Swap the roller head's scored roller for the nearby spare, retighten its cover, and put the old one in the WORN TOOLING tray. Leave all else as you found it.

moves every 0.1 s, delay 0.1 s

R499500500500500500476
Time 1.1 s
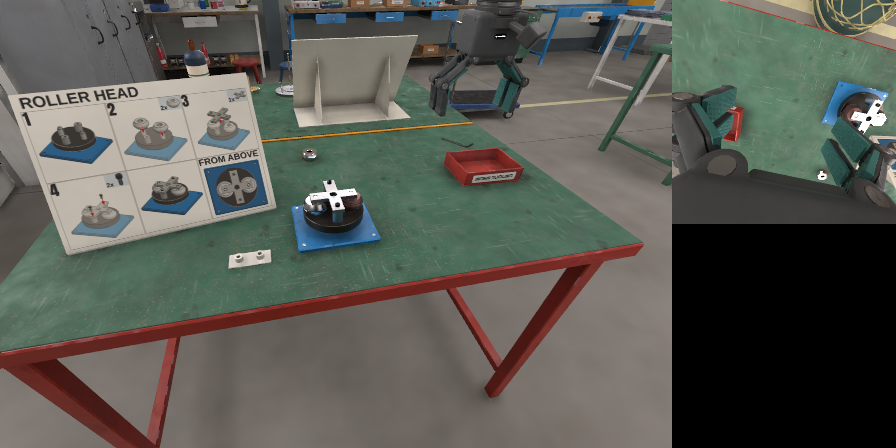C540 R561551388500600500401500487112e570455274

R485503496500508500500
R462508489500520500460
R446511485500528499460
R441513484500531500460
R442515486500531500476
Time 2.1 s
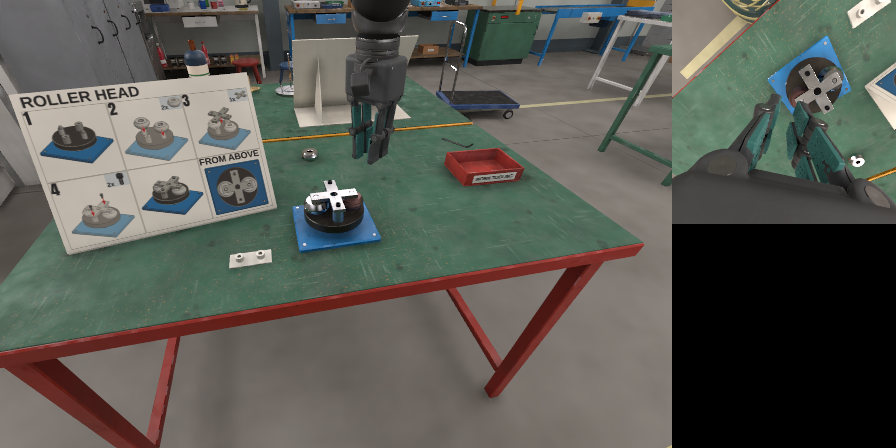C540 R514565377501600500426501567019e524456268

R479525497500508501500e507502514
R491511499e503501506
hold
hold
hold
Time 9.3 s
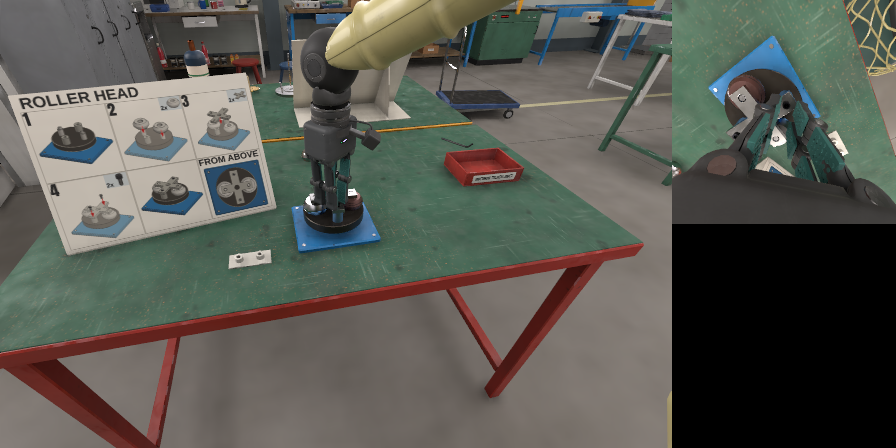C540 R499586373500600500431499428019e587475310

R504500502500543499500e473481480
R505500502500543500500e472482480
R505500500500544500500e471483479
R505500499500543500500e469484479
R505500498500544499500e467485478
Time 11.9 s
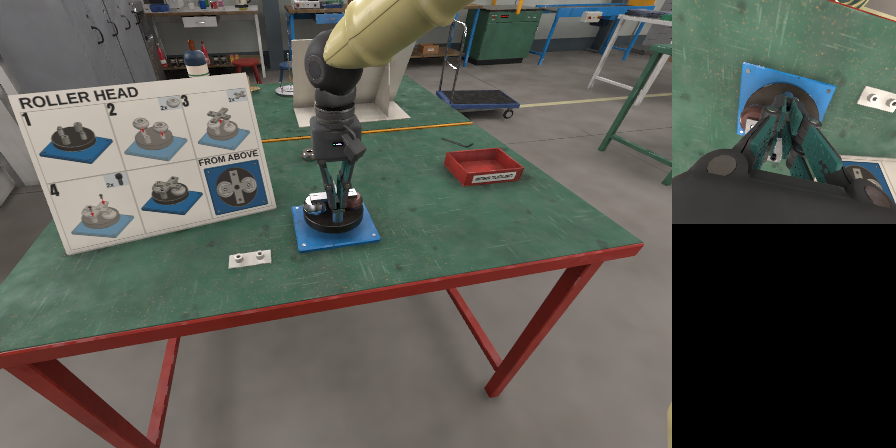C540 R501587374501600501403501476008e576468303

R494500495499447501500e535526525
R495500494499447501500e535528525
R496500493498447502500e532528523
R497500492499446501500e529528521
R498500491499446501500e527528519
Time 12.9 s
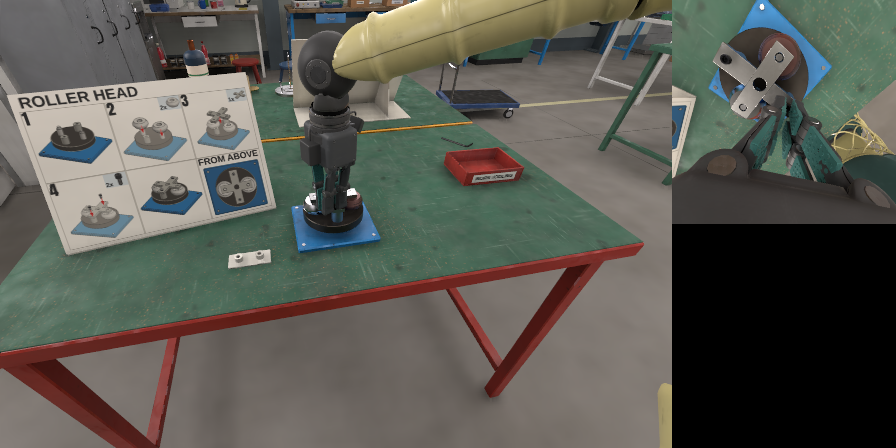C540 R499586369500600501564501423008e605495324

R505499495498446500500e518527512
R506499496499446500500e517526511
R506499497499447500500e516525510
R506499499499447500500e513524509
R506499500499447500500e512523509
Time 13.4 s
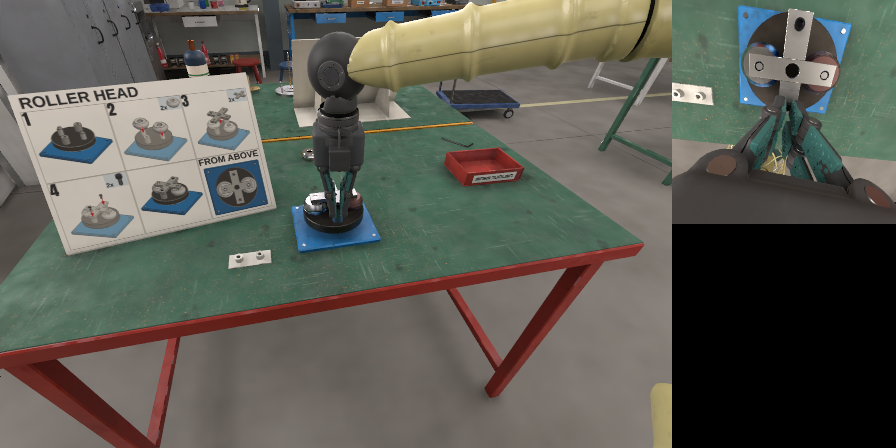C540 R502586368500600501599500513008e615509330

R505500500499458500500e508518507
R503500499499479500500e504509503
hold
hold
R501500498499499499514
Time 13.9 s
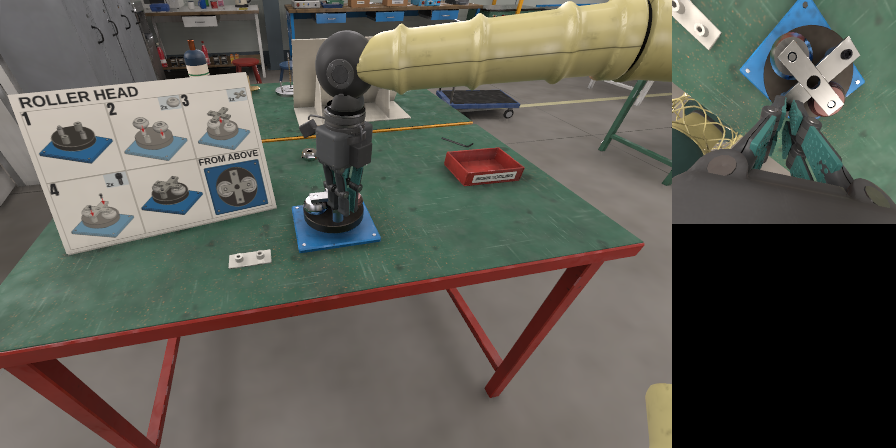C540 R504586368499600500576500566008e619516332

R501500498499499499511
hold
hold
R499500500500503500500
R497499498500520500500
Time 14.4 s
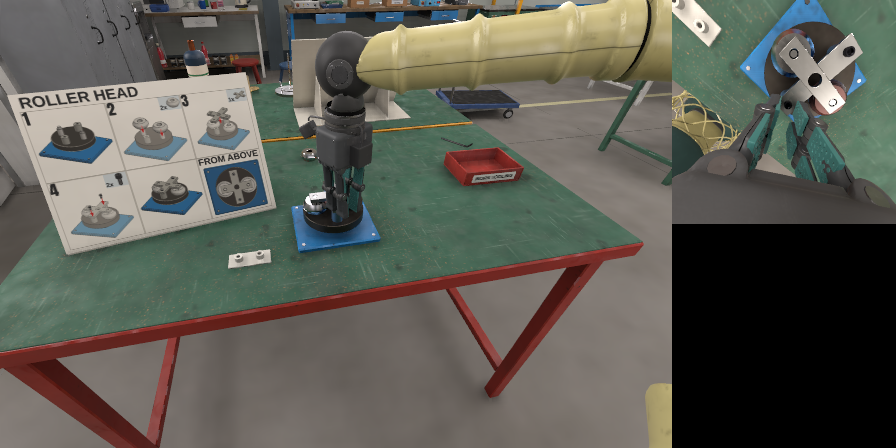C540 R504586368500600500575500566019e619516332

R494499497500540500500e491483494
R492499497500550500500e489480493
R493500499500553500500e488478492
R494499500500553500500e486477491
R493499501500553500500e484476490
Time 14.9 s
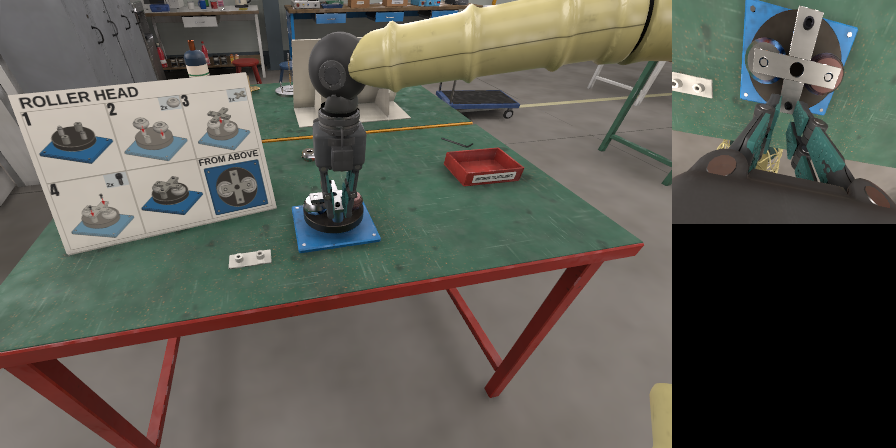C540 R502587367500600500600500501019e614507329

R493499502500554500500e483475489
R495499504500554500500e482475488
R495500505500555500500e480474487
R496500506500556500500e478474486
R497499506500556499500e478474484
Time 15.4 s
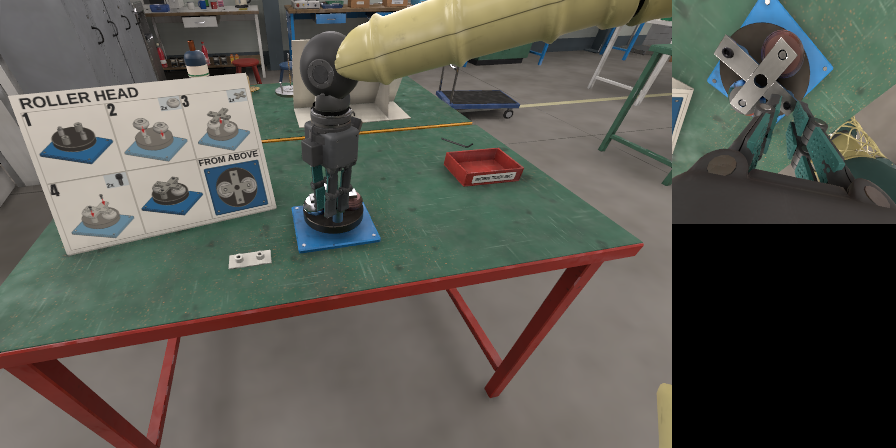C540 R499587369499600500552500415019e604494323

R499499507500557499500e476473482
R501499507501558500500e475472480
R502499506501558500500e474472479
R504499505500557500500e472474478
R505500505500557500500e469474476
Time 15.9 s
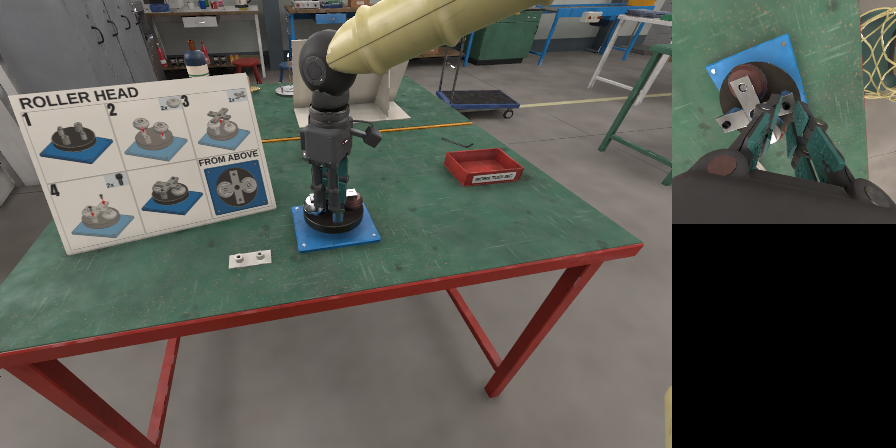C540 R499586373500600500449500414019e591479314

R506500505500557500500e467475475
R507499503500557500500e465476474
R507499501500557499500e463478473
R507499499500557499500e460479472
R506499498500557500500e457481472
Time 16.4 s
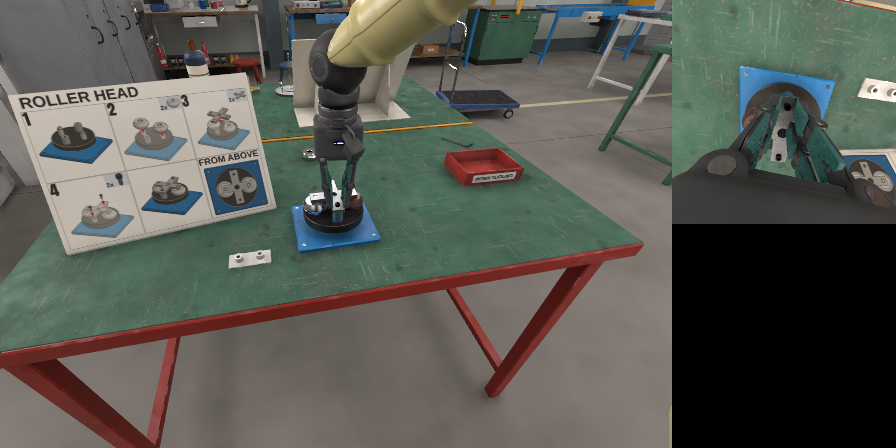C540 R502586375500600500400500506019e572466300

R506500496500557500500e454483471
R505500495500557499500e452486471
R504500494500557499500e449490472
R503500494500548500500e456493476
R501500497500526500500e475497487
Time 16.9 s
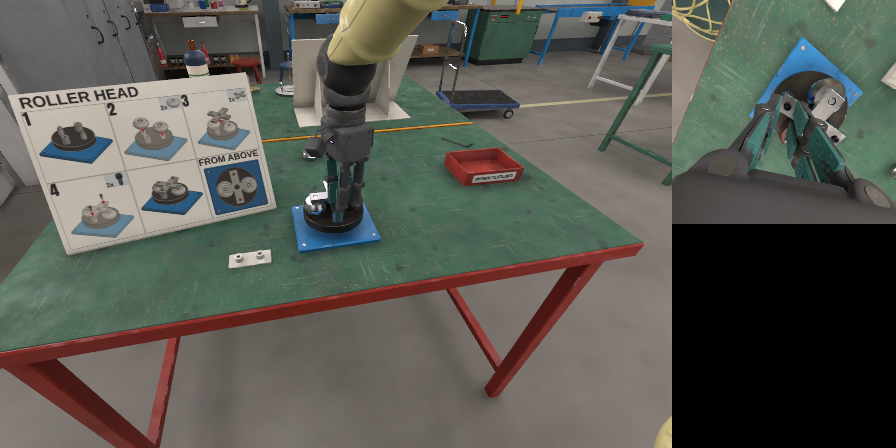C540 R505586373500600500459500591019e547457285

hold
hold
hold
hold
R500500500500500500481
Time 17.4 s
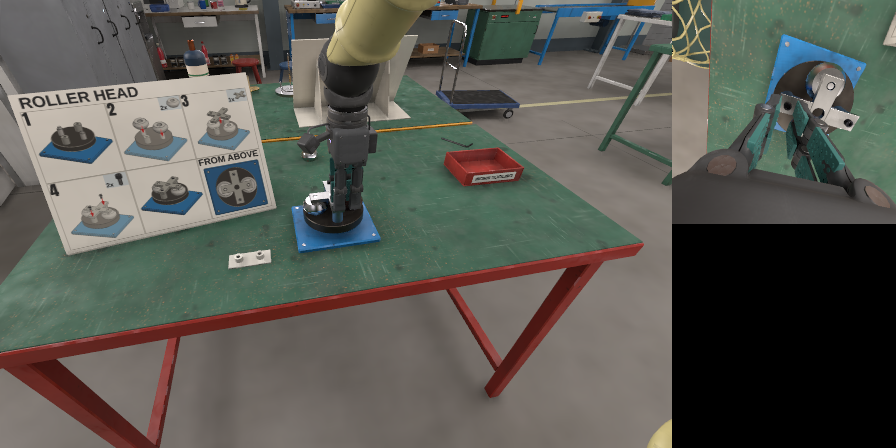C540 R505586372500600500480500598019e541457282

hold
hold
hold
R500500499500498500500
R499500501500480500500
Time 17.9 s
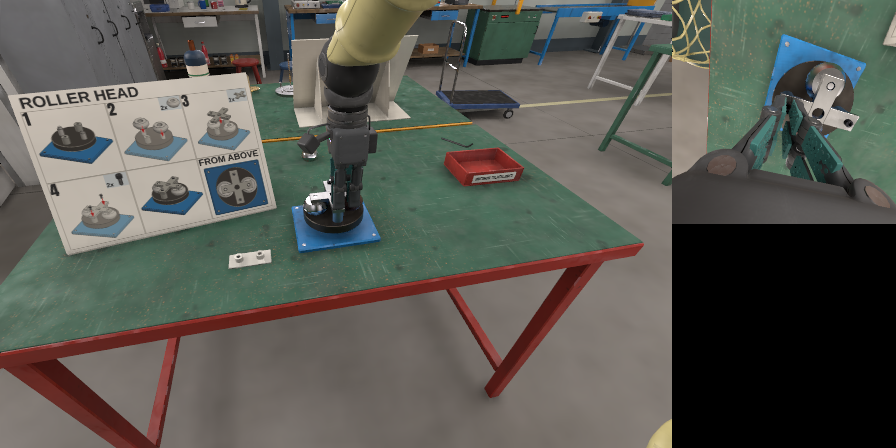C540 R505586372500600500481500598008e541457282

R497500504500458500500e539505520
R496500505500445500500e551509528
R494500505500442501500e553513530
R493500503499442501500e551516530
R493500501499442501500e549519530
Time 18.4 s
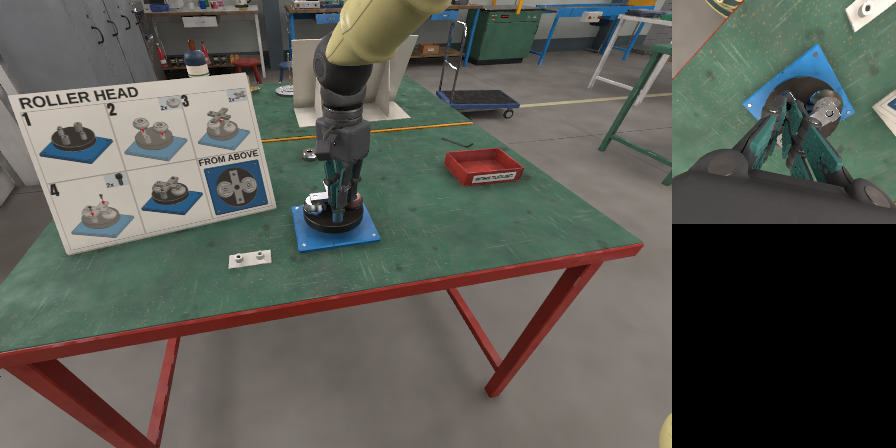C540 R504586374501600500419501559008e559460292

R492500499500442501500e547521529
R492500498499443502500
R492500496499443501500
R493500495499442501500e538528527
R494500494499441501500e538530527
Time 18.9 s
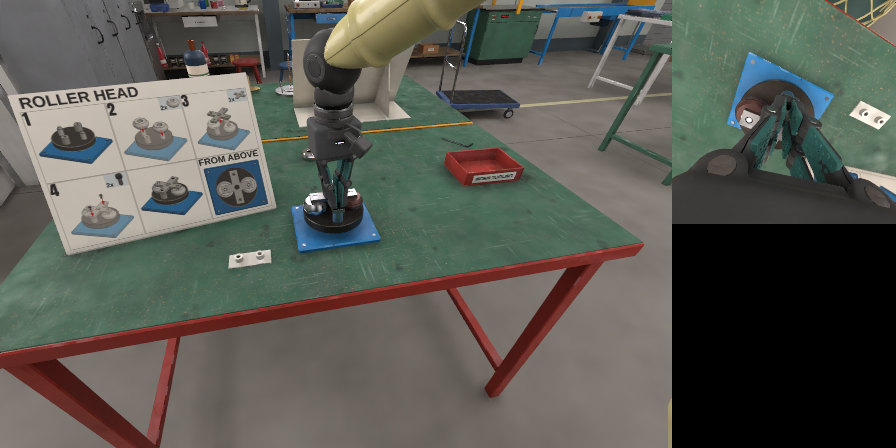C540 R500586374501600501410501456008e581471306

R495500493498442501500e535530526
R497500492499442501500e532529523
R498500491499442501500e529529521
R500500491499442501500e528530519
R501499492498443501500e526530518
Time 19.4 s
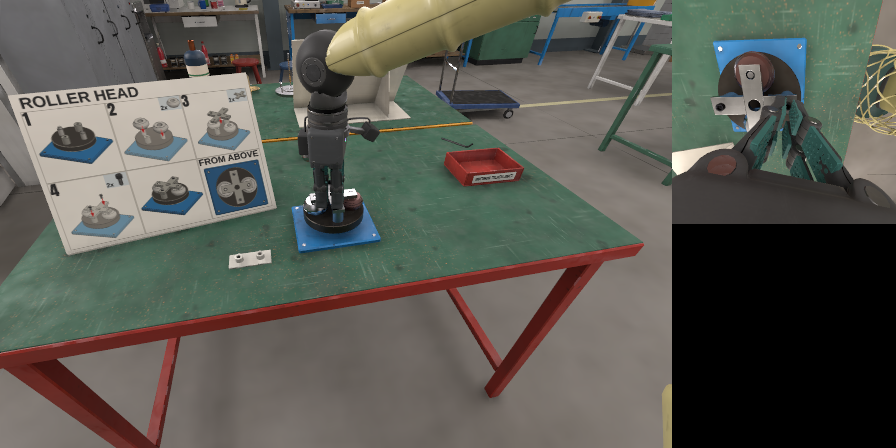C540 R498586371501600501499501400008e597486319

R503499493498444500500e523530517
R504499493499444500500e522528515
R505499495499444500500e520527513
R506499496499445500500e518526512
R506499498499446500500e517526511
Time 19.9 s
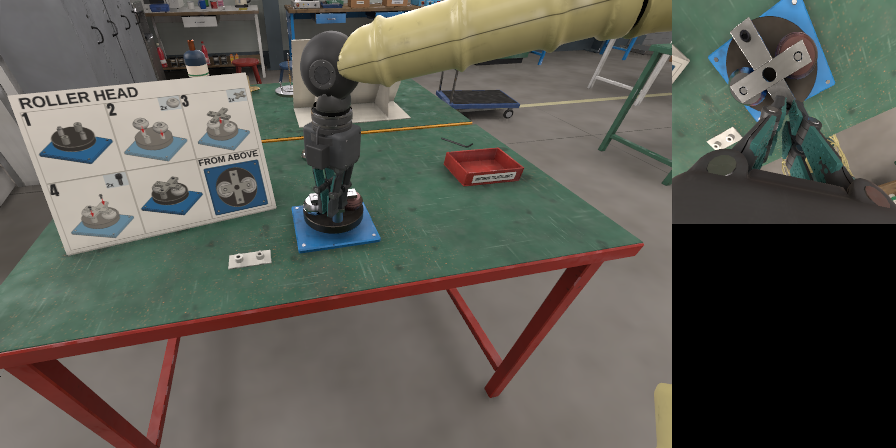C540 R500586368500600500587500451008e609501327

R506500499500447500500e515524510
R506500500500448500500e513523509
R506500501499448500500e512522508
R505499502499454500500e509519507
R502500501500474500500e505511504
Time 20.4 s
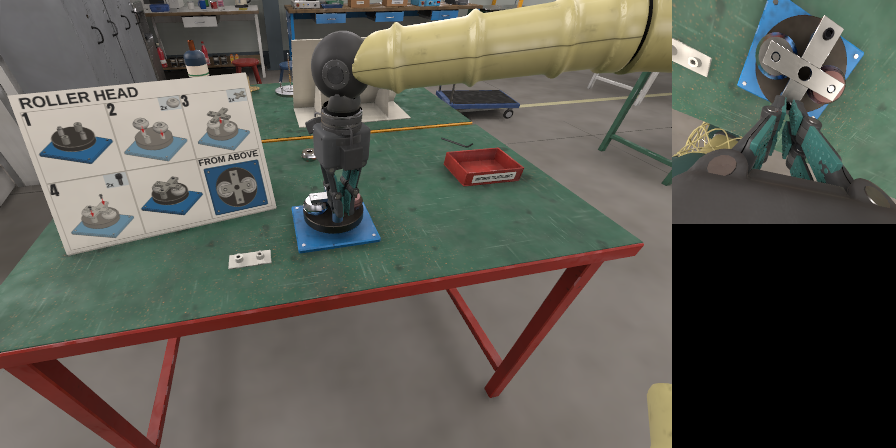C540 R504586368500600500588500547008e617514332

hold
hold
R500500499500500500515
R500500499500500500511
hold
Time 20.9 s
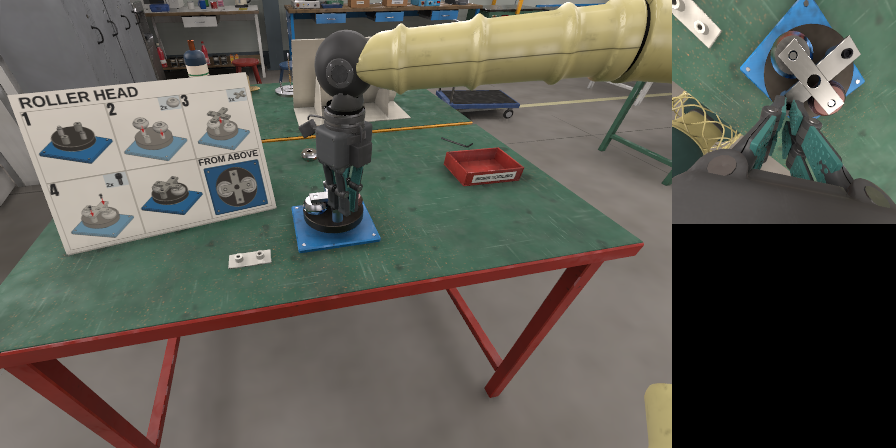C540 R504586368500600500575500566011e619516333

hold
R499499500500501500500
R498499499500516500500
R495500497500537500500
R493499497500549500500e489480493
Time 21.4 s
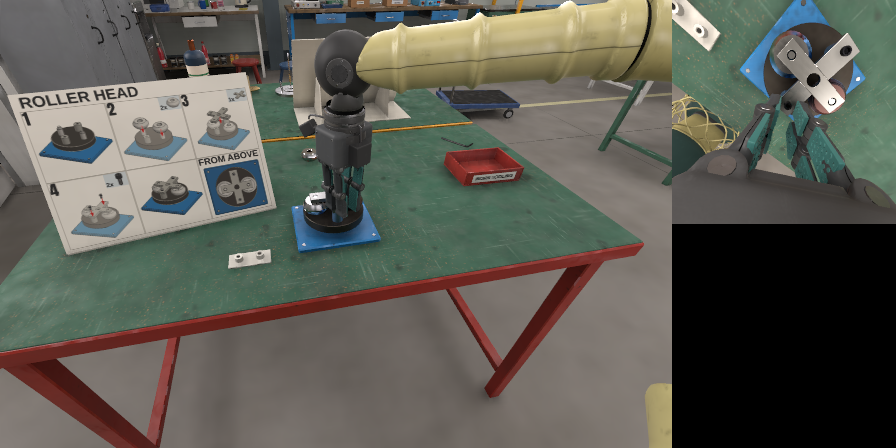C540 R504586368500600500581500559019e618515332

R493499498500552500500e489480493
R494500500500552500500e487478492
R493499500500554500500e485476490
R493499501500554500500e484476489
R494500504500554500500e483476489
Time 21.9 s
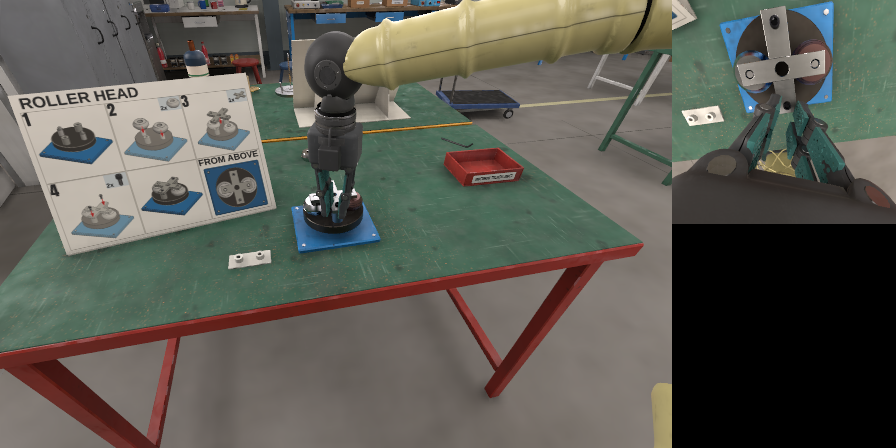C540 R501586367500600500594500465019e611503328

R495500506500555500500e481475488
R496499506500556500500e480474486
R497499506500557500500e479473484
R499499507500557500500e477473483
R500500507500557500500e476473481
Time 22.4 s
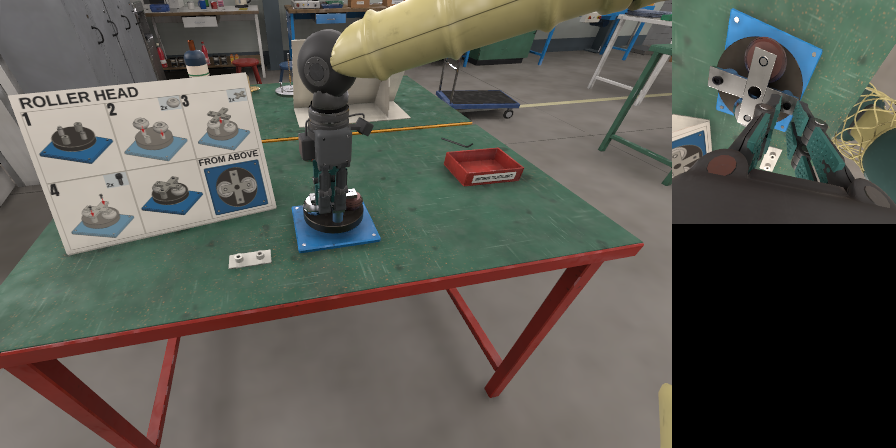C540 R498586370500600500516500401019e600489321

R501500506501557500500e474473480
R503500506501557499500e473473479
R505499505500558500500e471473477
R505499504500557500500e469474475
R507499502500557500500e466475473
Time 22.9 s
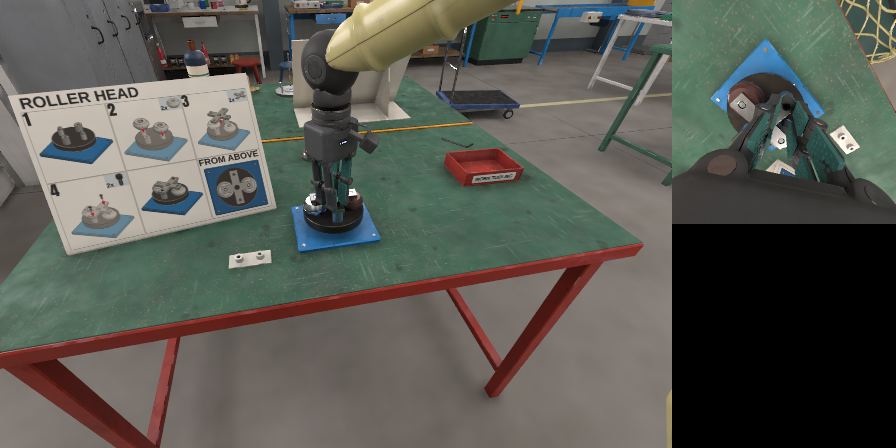C540 R500587374500600500420500440019e586475310

R507499501500557499500e464476472
R507499499500557499500e461478472
R507499498500557500500e458480471
R506499497500557500500e456482471
R505499495500557499500e453485472
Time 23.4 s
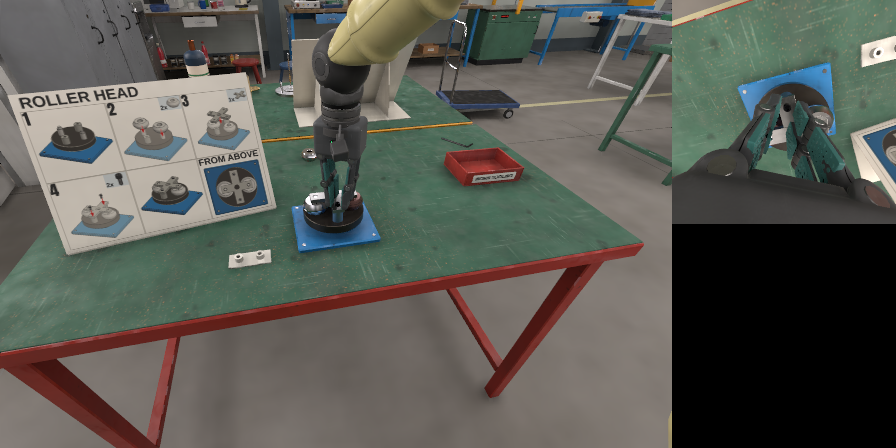C540 R503586374500600500410500544019e566462295

R504500494500557499500e450488471
R503500494501551500500e454492474
R502500496500531500500
hold
hold
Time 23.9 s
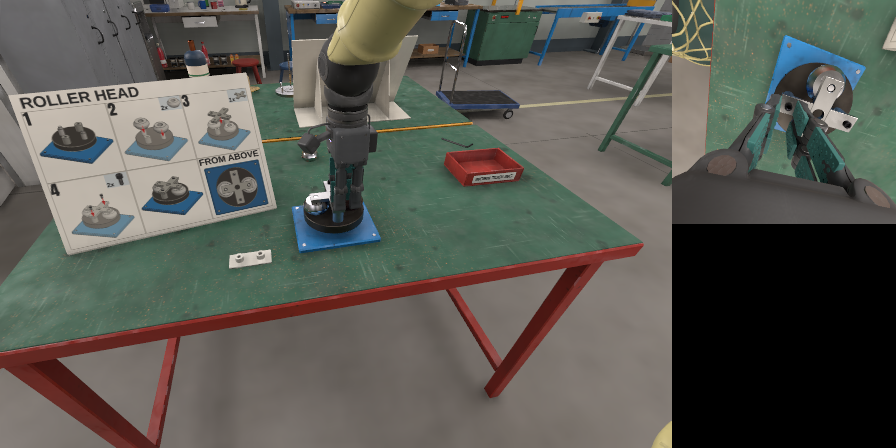C540 R506586372500600500480500598019e543457283

hold
hold
R499500500500500500481
hold
hold
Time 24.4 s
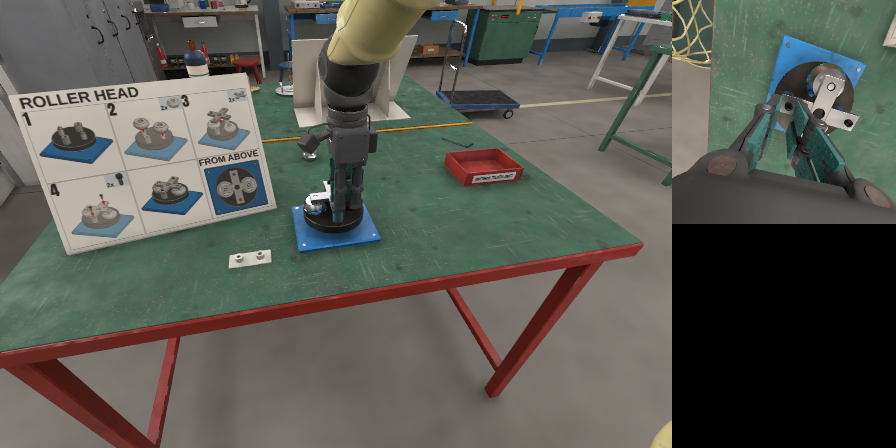C540 R505586372500600500481500598014e543457283

hold
hold
R499500501500485499500
R498500504500461500500
R496501505500446500500e550510528
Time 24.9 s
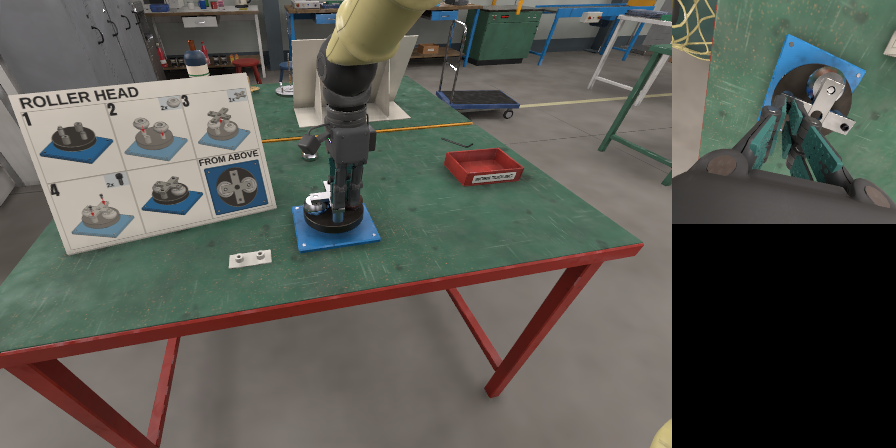C540 R505586373501600500464500593008e544457284

R495501505500442501500
R494501504499442501500
R493501503499442501500e548520531
R492501501500443501500e546522530
R492501499500443502500e543524529
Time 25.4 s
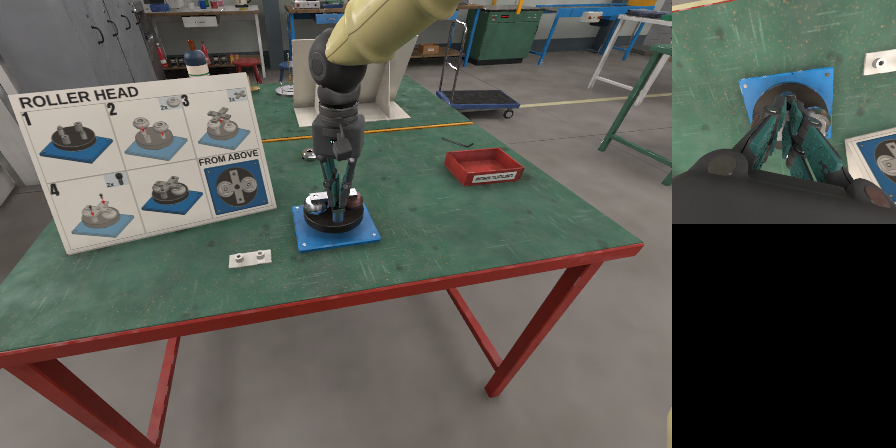C540 R502586375501600500401501513008e569464298

R492501498499442502500e540526529
R493501496499442501500e537528528
R494501495500443501500e535528526
R495500494499443501500e533529524
R497500493499442501500e531530523
